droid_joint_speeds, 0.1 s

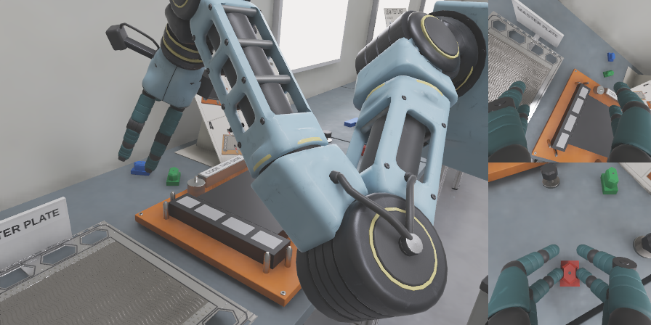R joints 7 64 -18 99 101 -69 17, 436 -280 44, 12 63 -76, 98 -18 0, 21, tips 19 -21 130, 19 17 129, -19 17 129, -19 -17 129. L joints -45 44 84 140 -97 98 -40, 300 468 267, 55 6 -83, 62 -69 36, 112, tips 19 66 131, 19 -66 131, -19 -66 131, -19 66 131. Torso joints 739. Base. Camera -183 688 449, 71 -57 -41, -61 -79 4

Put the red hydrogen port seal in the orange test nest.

[0.00, 0.00, 0.00, 0.00, 0.00, 0.00, 0.00, 0.67, 0.000, 0.000, 0.000, 0.000, 0.000, 0.000, 0.000, 0.015, 0.002, 0.000, -0.015, 0.002, 0.00, 0.00, 0.00, 0.00, 0.00, 0.00, 0.00, 0.00, 0.000, 0.000, 0.000, 0.000, 0.000, 0.000, 0.000, 0.000, 0.000, 0.000, 0.000, 0.000, 0.000, 0.000, 0.000, 0.00]
